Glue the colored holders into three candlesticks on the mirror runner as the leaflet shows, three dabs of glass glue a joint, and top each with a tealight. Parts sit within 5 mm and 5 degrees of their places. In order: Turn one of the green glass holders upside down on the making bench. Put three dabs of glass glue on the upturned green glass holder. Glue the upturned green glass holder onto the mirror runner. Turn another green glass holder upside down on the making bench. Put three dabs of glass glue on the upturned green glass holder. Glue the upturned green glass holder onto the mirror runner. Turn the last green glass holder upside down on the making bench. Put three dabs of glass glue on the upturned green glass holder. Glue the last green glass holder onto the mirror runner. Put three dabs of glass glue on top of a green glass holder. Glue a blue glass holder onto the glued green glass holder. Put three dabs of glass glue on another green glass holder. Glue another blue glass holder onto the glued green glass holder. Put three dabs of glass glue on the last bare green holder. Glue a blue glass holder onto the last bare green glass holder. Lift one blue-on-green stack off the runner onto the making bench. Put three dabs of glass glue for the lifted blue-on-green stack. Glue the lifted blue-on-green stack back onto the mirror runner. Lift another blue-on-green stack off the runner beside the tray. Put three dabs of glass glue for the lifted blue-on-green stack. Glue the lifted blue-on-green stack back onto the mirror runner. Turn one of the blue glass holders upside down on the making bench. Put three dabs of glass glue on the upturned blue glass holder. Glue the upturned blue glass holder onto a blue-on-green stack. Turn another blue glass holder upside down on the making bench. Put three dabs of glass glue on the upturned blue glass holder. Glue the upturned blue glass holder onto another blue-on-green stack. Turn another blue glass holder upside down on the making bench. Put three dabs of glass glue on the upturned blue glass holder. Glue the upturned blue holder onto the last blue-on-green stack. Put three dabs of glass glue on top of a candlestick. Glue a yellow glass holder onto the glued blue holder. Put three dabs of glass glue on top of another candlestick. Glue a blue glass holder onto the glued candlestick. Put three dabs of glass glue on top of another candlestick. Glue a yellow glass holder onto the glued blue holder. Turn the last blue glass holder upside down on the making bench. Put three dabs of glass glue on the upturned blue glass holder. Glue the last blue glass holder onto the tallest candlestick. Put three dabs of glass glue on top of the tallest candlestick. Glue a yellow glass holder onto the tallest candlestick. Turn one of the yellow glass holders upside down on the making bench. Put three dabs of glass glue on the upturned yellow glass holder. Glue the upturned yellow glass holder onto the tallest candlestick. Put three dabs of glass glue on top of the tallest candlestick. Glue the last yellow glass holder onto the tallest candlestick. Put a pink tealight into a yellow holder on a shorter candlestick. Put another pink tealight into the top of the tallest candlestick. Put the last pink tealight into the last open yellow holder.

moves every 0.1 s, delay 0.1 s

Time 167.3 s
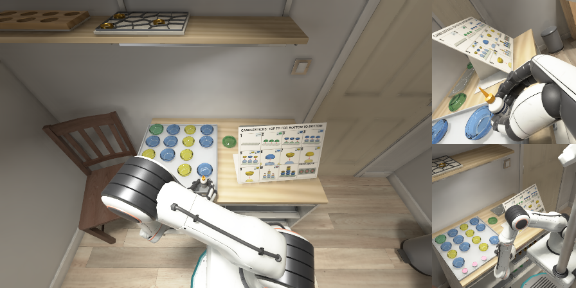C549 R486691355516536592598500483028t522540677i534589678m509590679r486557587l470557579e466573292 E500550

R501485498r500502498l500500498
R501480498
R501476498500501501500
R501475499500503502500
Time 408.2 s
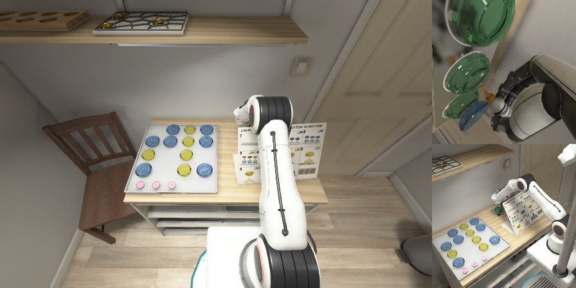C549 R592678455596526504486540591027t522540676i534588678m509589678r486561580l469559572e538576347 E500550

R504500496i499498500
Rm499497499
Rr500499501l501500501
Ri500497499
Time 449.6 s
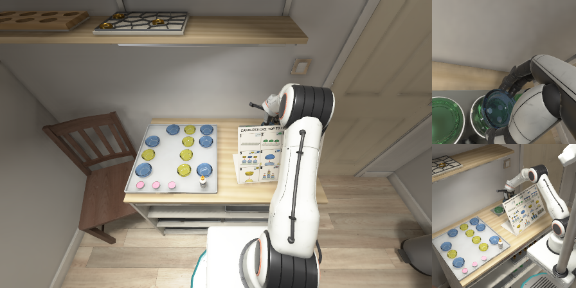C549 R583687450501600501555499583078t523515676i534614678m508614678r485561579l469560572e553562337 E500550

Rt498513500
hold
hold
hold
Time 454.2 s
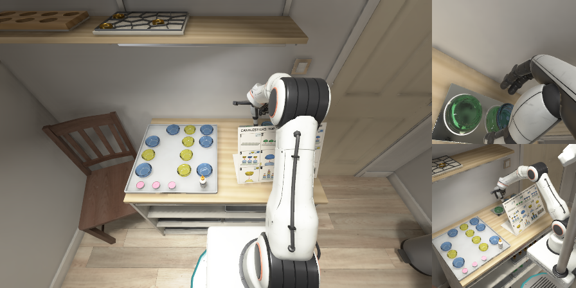C549 R562673449519598497523499597096t521508677i533625678m508625678r486558593l470556585e543554331 E500550

R482501499497485492500
R482501498497485493500
R483501498497486493500
R483499499498486492500
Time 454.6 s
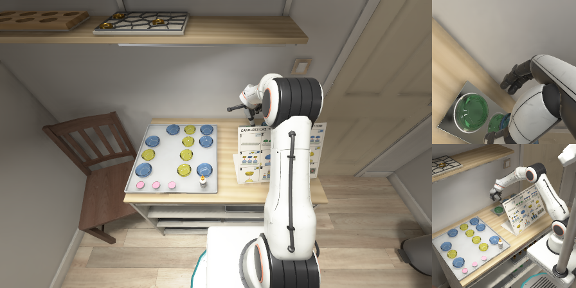C549 R554674449532595497500503600096t521508677i533625678m508625678r486558593l470556585e540554331 E500550

R482499499498485492500
R482499498497485492500
R482499498497485492500
R482498498498486492500
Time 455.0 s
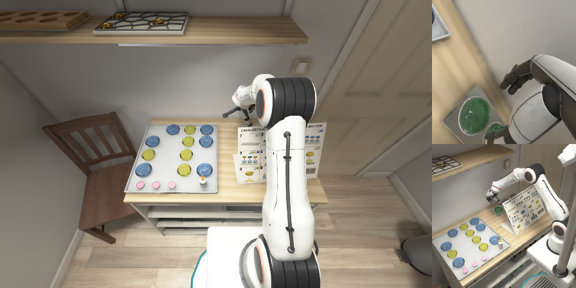C549 R547673449544590502478508597096t521508677i533625678m508625678r486558593l470556585e536554331 E500550

R482498497498486492500
R483497495498485492500
R483496495498486492500
R483495495498486492500
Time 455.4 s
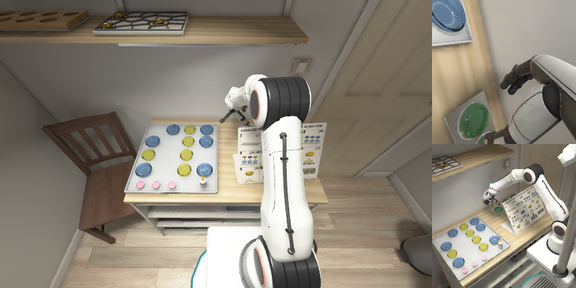C549 R540672449554583511458515590096t521508677i533625678m508625678r486558593l470556585e533553329 E500550

R482495494497486492500
R482493494497486491500
R481492493498486491500
R482492492498486491500
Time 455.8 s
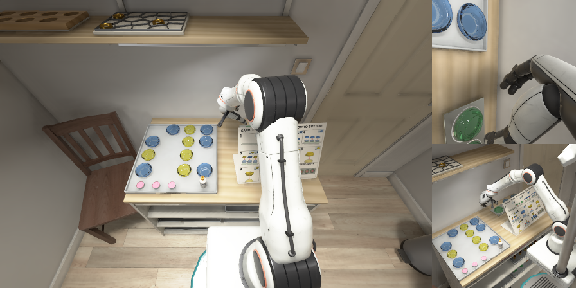C549 R532669447562576521443526578096t521508677i533625678m508625678r486558593l470556585e530551327 E500550

R483491491498486491500
R483490491498487491500
R482490490498486491500
R483489488497487490500
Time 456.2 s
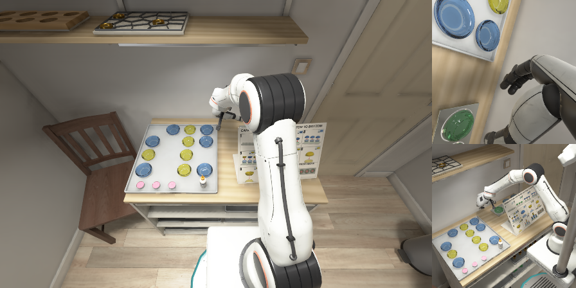C549 R524665445566567533432537563096t521508677i533625678m508625678r486558593l470556585e526548324 E500550

R484486486497487490500
R484485485497487490500
R484485483497487490500
R485484482497488490500
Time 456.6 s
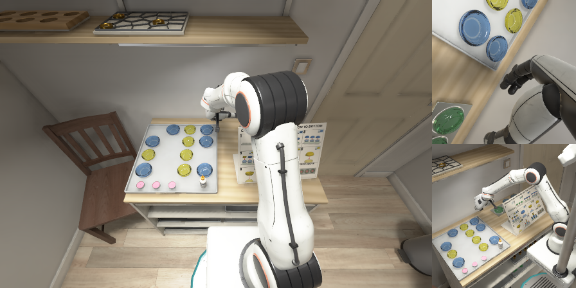C549 R516659440568558545427550546096t521508677i533625678m508625678r486558593l470556585e524545318 E500550

R486484480497488489500
R487482477497488489500
R487483474496489489500
R489484475496491490500
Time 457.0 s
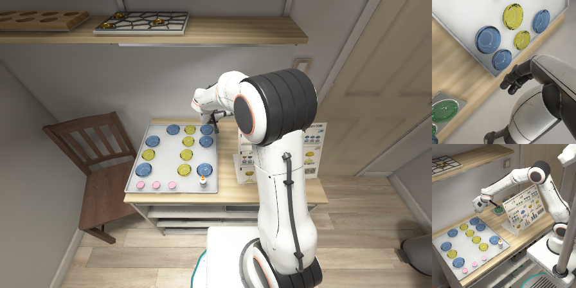C549 R510651431567548556429564530096t521508677i533625678m508625678r486558593l470556585e523540310 E500550

R492487479497492492500
R496491486498495494500
R498495491498498497500
hold
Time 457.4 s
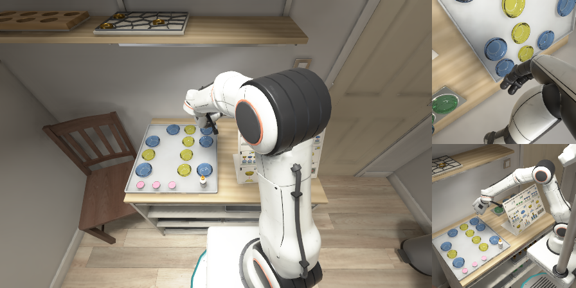C549 R506646424566543562434573519096t521508677i533625678m508625678r486558593l470556585e522537304 E500550

hold
hold
hold
R501498499
R502498499
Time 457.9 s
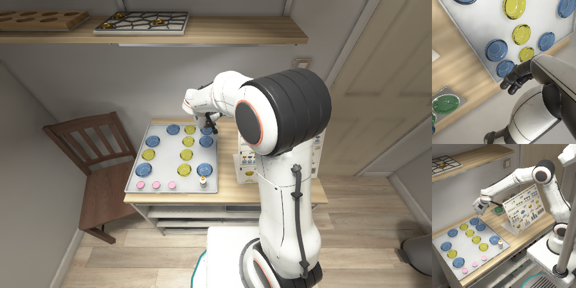C549 R506646424566543562434573519096t521508677i533625678m508625678r486558593l470556585e522536303 E500550

hold
hold
Ri500499500m501500500
R500497495500499498500t500505500i500493500m501494500
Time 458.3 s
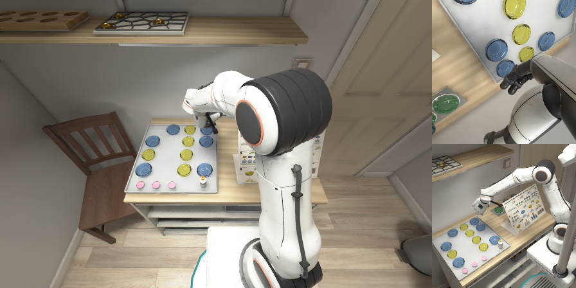C549 R506646424566543561434573519096t521508677i533625678m508625678r486558593l470556585e522536303 E500550

R499495489499497496500t500511500i500488500m500488500
R497492481497495494500t500511500i500488500m500488500
R496490473496493492500t500510500i500495500m500495500
R495490466495491490500t500503500i500496500m500496500
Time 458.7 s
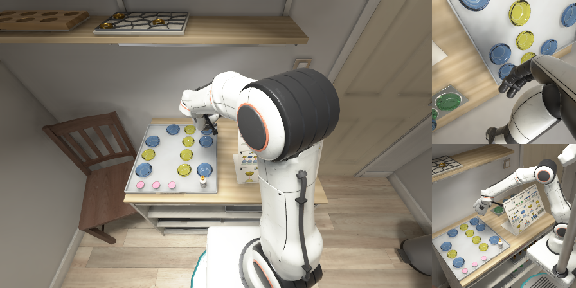C549 R504644418565541564439578513073t521518677i533613678m509613678r486558593l470556585e523535300 E500550

R495490462493491488500t500502500m500497500
R497490459492491487500t500499500i500499500m500499500
R499492459492491487500t500504500i500498500m500498500r500500499l500500499
R501495461492492488500t500502500i500499500m500499500r500499500l500499500
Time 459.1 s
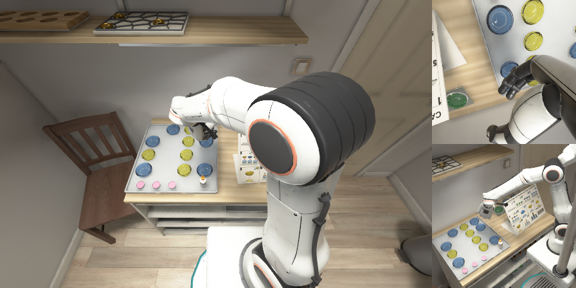C549 R502639402561536571452588497068t521521677i533610678m509611678r486558593l470556585e525531291 E500550

R501497461491493488500t500503500i500498500m500498500
R501500463491493487500t500501500i501500500m500500501r500500501
R501503465490493487500m500501500
R501504467490493487500i500501500m500501500
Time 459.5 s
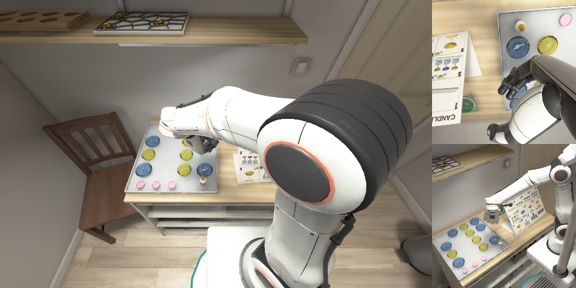C549 R501639386558534574471594480064t522524677i534609678m509609678r486557594l469555585e527529283 E500550

R500505469491493488500
R500507472491493487500
R500507475491492487500
R499509477491492487500
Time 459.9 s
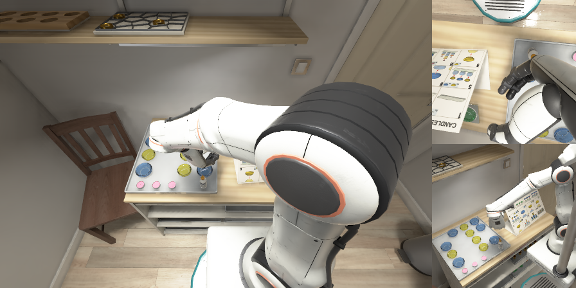C549 R501641374554533577493593465065t522524677i534610678m509610678r486557594l470555585e526529281 E500550

R498510478492492487500
R498511480492492487500
R498511482493492488500
R498512483493492487500
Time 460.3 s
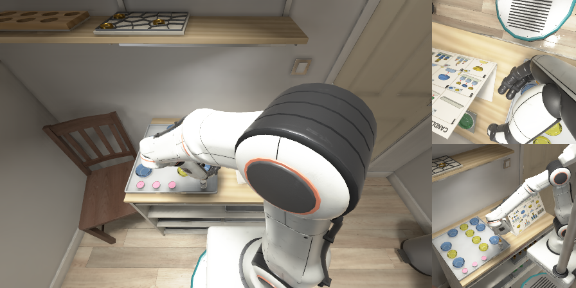C549 R499646365550533580516588454065t522524677i534610678m509610678r486557594l470555585e521530282 E500550

R497512484493491487500
R496512485492491487500
R495511486493491488500
R494512488494491488500
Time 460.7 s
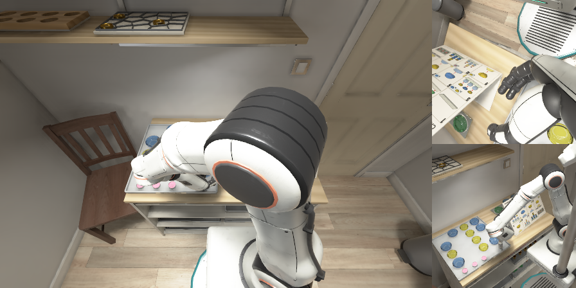C549 R497651358545532583539577449065t522524677i534610678m509610678r486557594l470555585e514533285 E500550

R495514489494491487500
R495515490494491487500
R494515490494490487500
R494515491494490487500
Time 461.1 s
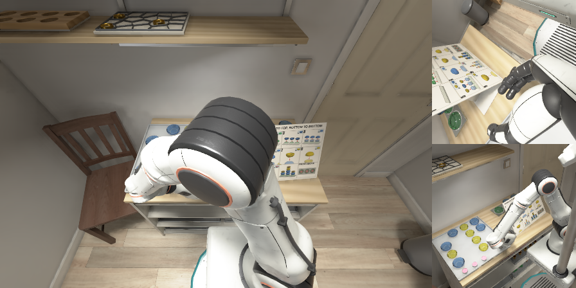C549 R494657354539532586560562450065t522524677i534610678m509610678r486557594l470555585e504537287 E500550

R493516491495491488500
R492517490495490488500
R493517490495490487500
R494517491495490487500
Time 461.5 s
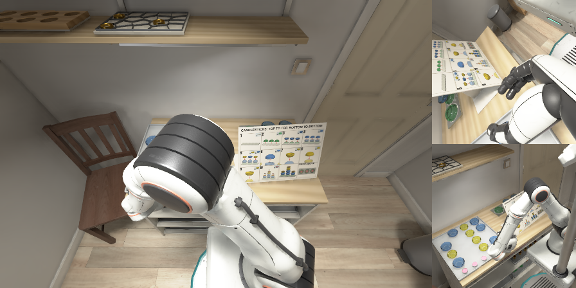C549 R490665350532532589578545456065t522524677i534610678m509610678r486557594l470555585e492544287 E500550

R495517492495490487500
R495518491495490487500
R494518491495490487500
R494519491496490487500
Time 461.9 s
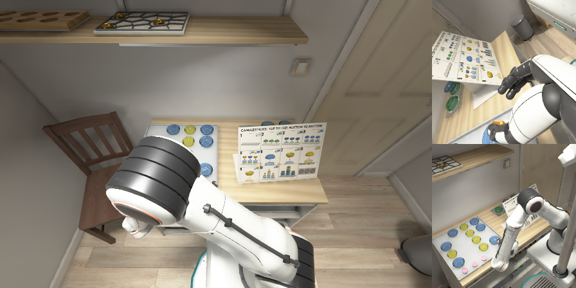C549 R487673346525533591591524466065t522524677i534610678m509610678r486557594l470555585e481552286 E500550

R495520492496490487500
R496518493496491489500
R498514494497493491500
R499509495498495494500
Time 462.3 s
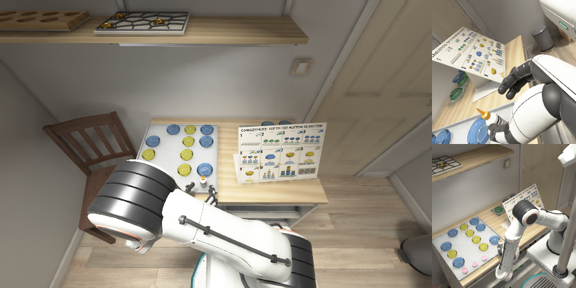C549 R484681343518535592598505479065t522524677i534610678m509610678r486557594l470555585e471562283 E500550

R500505497498497496500
R500502499
hold
hold
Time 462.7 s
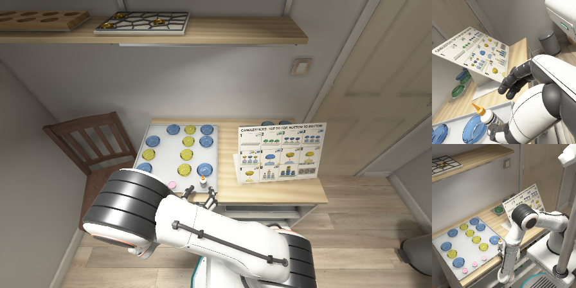C549 R483683342517535592598499482065t522524677i534610678m509610678r486557594l470555585e468566282 E500550

hold
hold
hold
R501500500
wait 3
R501501503
R501503505
R502505508
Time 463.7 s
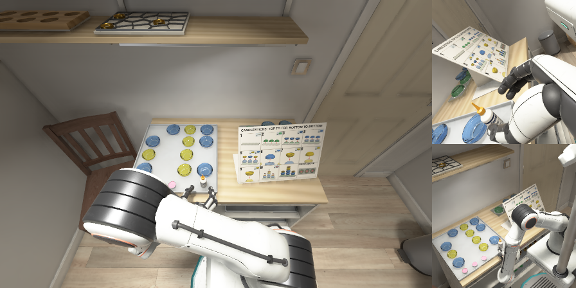C549 R483683342517536592598499482065t522524677i534610678m509610678r486557594l470555585e468566282 E500550

R502507510
R502508512
R502509513
R503509513
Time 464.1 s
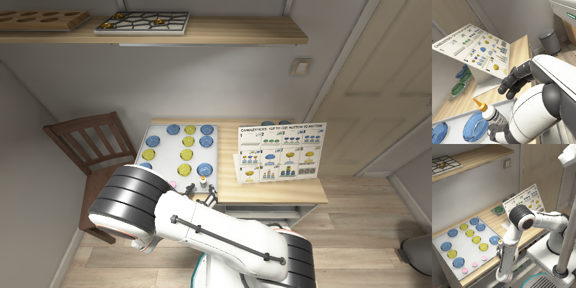C549 R484686346517535592598499482065t522524677i534610678m509610678r486557594l470555585e467569285 E500550

R503508512
R502506511500499501500
R502504510
R502503508
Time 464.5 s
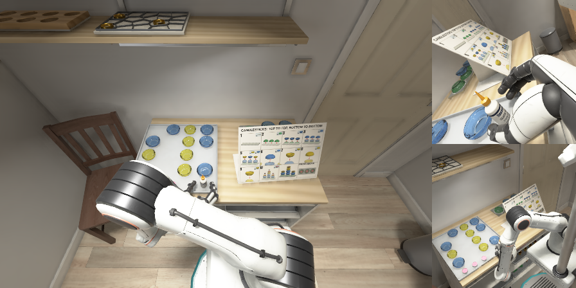C549 R485690352517535592598500482065t522524677i534610678m509610678r486557594l470555585e466572290 E500550

R502503507
R502502505
R502501503
hold
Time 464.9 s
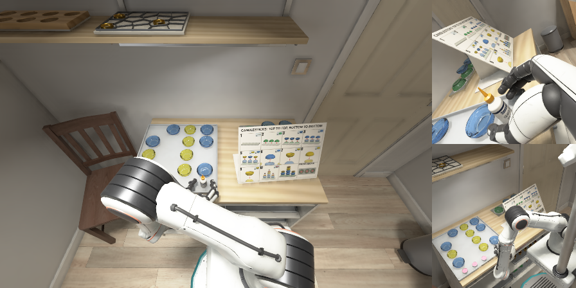C549 R485692355516536592598500483065t522524677i534610678m509610678r486557594l470555585e466573292 E500550

hold
hold
Rt500505500i500495500m500495500
hold
Rt500505500i500495500m500495500
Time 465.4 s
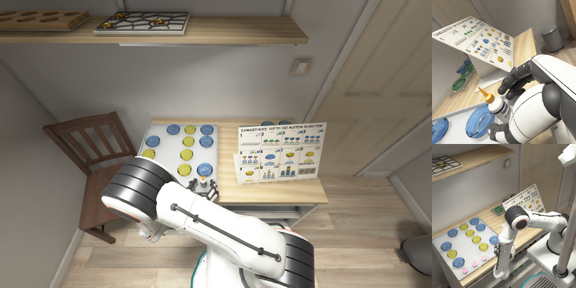C549 R485692355516536592599500483060t522526677i534607678m509607678r486557594l470555585e466573292 E500550

Rt500504500i500495500m500495500
Rt500504500i500495500m500495500
Rt500504500i500495500m500495500
Rt500505500i500495500m500495500
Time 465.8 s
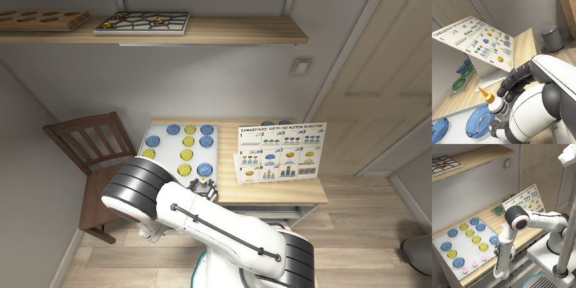C549 R485692355516536592599500483048t522531677i533601678m509601678r486557594l470555585e466573292 E500550

Rt499505500i500495500m500495500
Rt499505500i500495500m500495500
Rt500505500i500495500m500495500
Rt500505500i500495500m500495500
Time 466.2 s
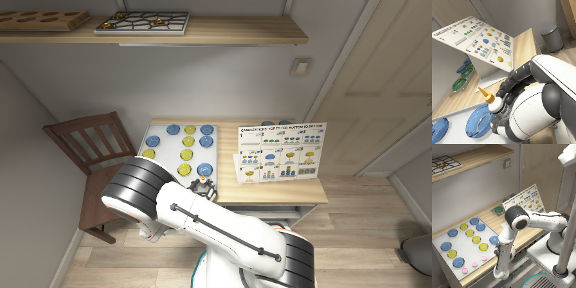C549 R485692355516536592599500483036t521537677i533594678m509594678r486557594l470555585e466573292 E500550

Rt500506500i500495500m500495500
Rt500502500i500495500m500495500
Rt500503499i500499500m500499499
Rt500507498i500498499m500498498r500500497l501501498
Ri500499499r500500496l501501496
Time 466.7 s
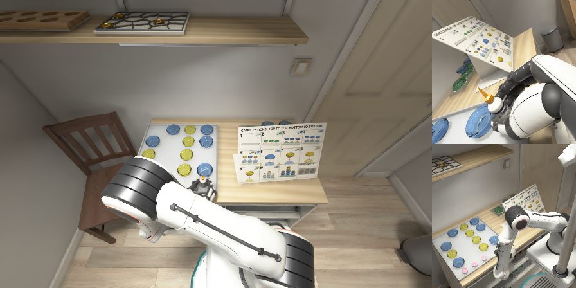C549 R485692355516536592599500483029t521539677i534590678m509590679r486557594l470555585e466573292 E500550

Ri500497499m500496499r500500496
Rr500500496l501500496
Rr500500496l500501497
Rr500501496l500501497
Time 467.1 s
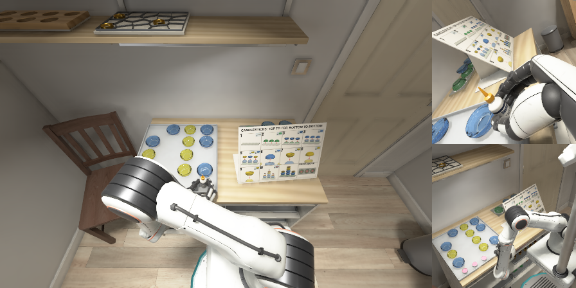C549 R485692355516536592599500483028t521541677i534590678m509591678r486557589l470556581e466573292 E500550

hold
Rt501507499r500501498l500501498
Rr500502498
hold
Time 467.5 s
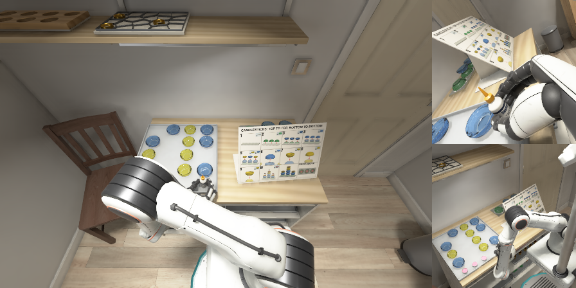C549 R485692355516536592599500483028t521541677i534590678m509591678r486558585l470557577e466573292 E500550

hold
R501496499
R501491499
R501484498
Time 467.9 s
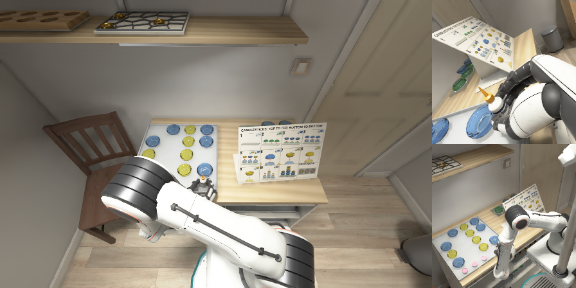C549 R485691355516536592599500483028t521541677i534590678m509591678r486560584l470558576e466573292 E500550

R501479497
R502475498501501501500
R503474500502502502500
R505479503505503504500
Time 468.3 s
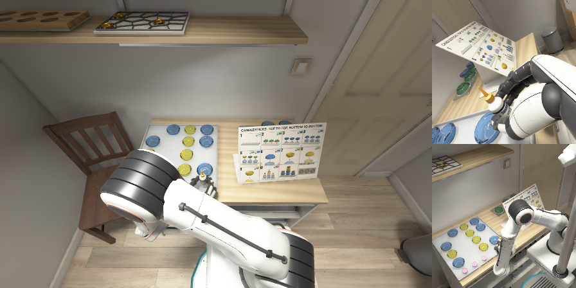C549 R485682354516536592598501482028t521541677i534590678m509591678r486560584l470558576e471565290 E500550

R506484504508505507500
R508489505509506509500
R510492507510507511500
R511494508511507511500
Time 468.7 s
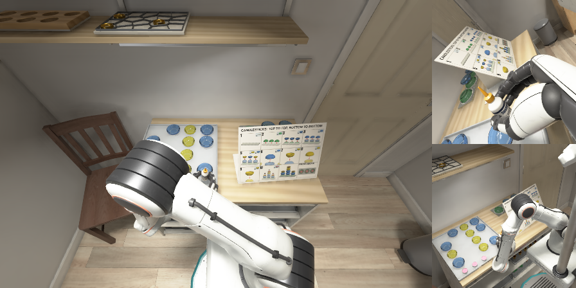C549 R488675357519527594596515476028t521541677i534590678m509591678r486560584l470558576e475560291 E500550

R511495508511507511500
R510494507511508511500
R510494507511508512500
R509494506510508511500
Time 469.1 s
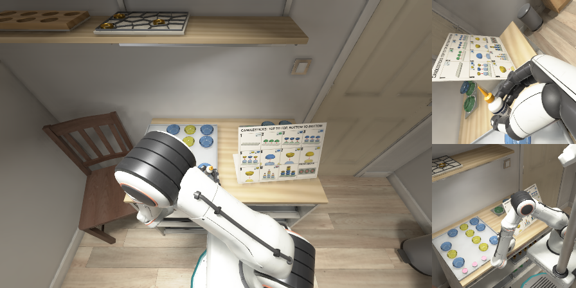C549 R493672360527515595588535469028t521541677i534590678m509591678r486560584l470558576e478559294 E500550

R510494506511508511500
R510495506511508511500
R510496507510508511500
R509496507510508510500
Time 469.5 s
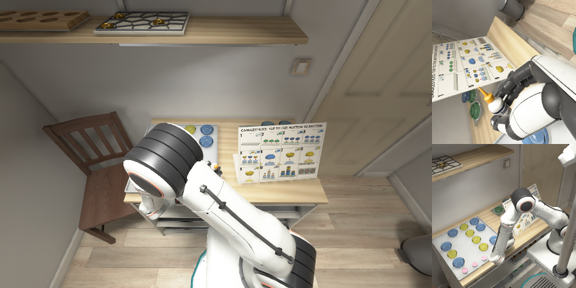C549 R497669363537504593577555467028t522541677i534590678m509591678r486560584l470558576e481557297 E500550

R508496507511509510500
R507497508511509510500
R506497508510509510500
R507497508511509510500
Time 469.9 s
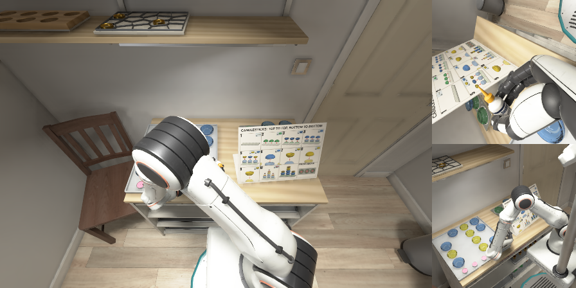C549 R501667366549496587563571468028t522541677i534590678m509591678r486560584l470558576e483556301 E500550

R507497508511509510500
R506498509511509509500
R505498509511509509500
R504498510511510509500
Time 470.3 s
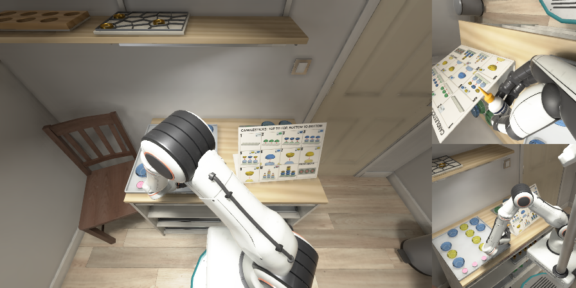C549 R504666370562489577547584473028t522541677i534590678m509591678r486560584l470558576e485556304 E500550

R503498511510510509500
R503498512510510508500
R503498514511510508500
R502498515511510508500
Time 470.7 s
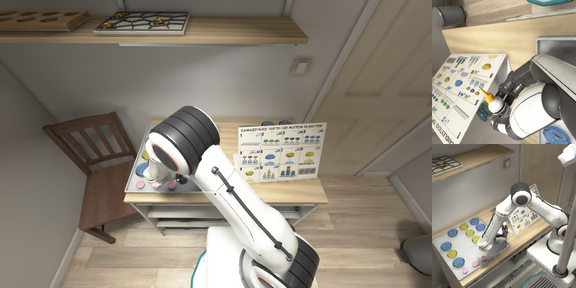C549 R506665374575487564532593482028t522541677i534590678m509591678r486560584l470558576e487557308 E500550

R501498515511510508500
R501498516511511508500
R501498517511511507500
R501498517510511507500
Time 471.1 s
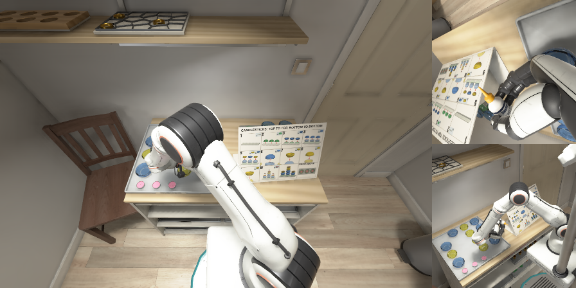C549 R507665381587487548519598494028t522541677i534590678m509591678r486560584l470558576e489559313 E500550

R501498518510511507500
R501497519511511507500
R501498520510511506500
R501498518509510505500
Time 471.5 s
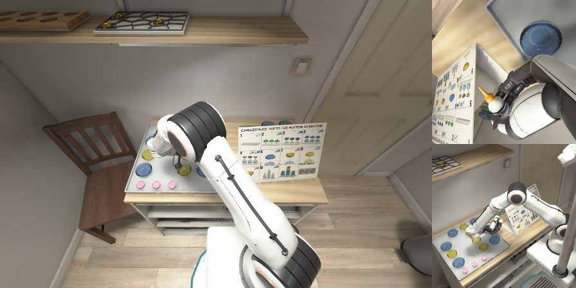C549 R507664388595490529508599507028t522541677i534590678m509591678r486560584l470558576e491562319 E500550

R501498514508508505500
R501498510505505503500
R501499506503503502500t502506498i499496499
hold
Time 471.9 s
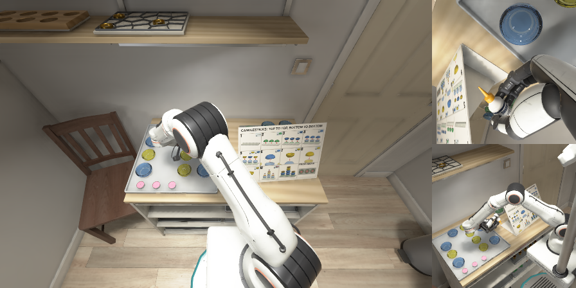C549 R507664394598493517504599516028t522541677i534590678m509591678r486560584l470558576e492566323 E500550

hold
hold
hold
hold
hold
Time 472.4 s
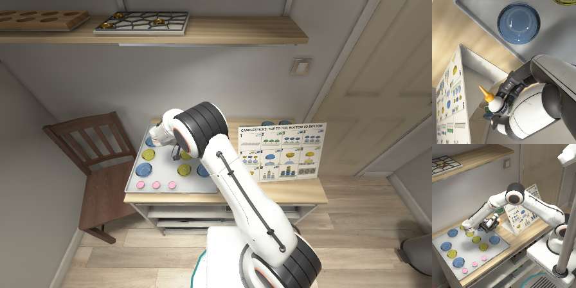C549 R508664394598494517504599517028t523541677i534590678m509590678r486560584l470558576e493566324 E500550

R501498498
hold
Rt500507499
hold
hold
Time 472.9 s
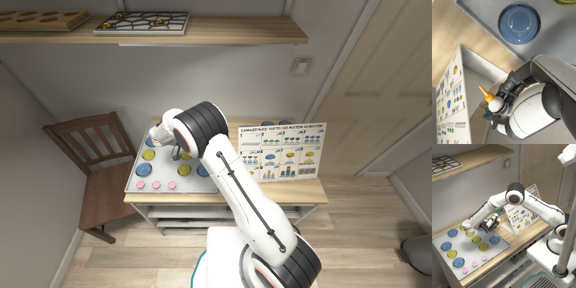C549 R508664394598494517503599516028t523541677i534590678m509590678r486560584l470558576e493566323 E500550

R501499502502502501500
R501499506503504502500
R502499511505507503500
R503499515507510504500
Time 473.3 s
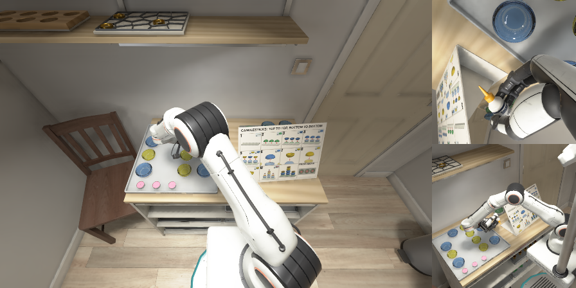C549 R508664395599495512502598519028t522541677i534590678m509590678r486560584l470558576e493566324 E500550

R503499519509512505500
R504499521510513505500
R505498521510514505500
R507498520510514505500
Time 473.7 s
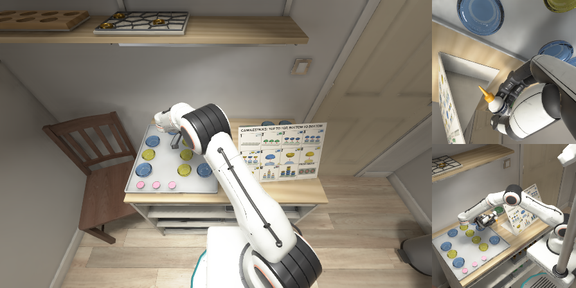C549 R509665403600502493501595532028t522541677i534590678m509590678r486560584l470558576e495572330 E500550

R508499520510514504500t499506498
R508500519510513504500
R509500517511513503500
R510500515511513502500
